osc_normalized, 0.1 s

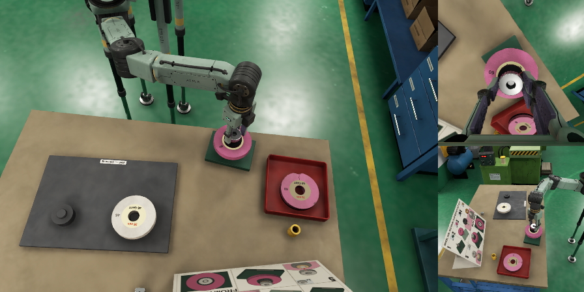R 581 533 125, 1 0 -100, -85 52 0, 44. Camera 1104 543 951, -49 -5 -87, -22 97 7

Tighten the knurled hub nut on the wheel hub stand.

[0.000, 0.000, 0.000, 0.010, -0.004, -0.280, 0.42]
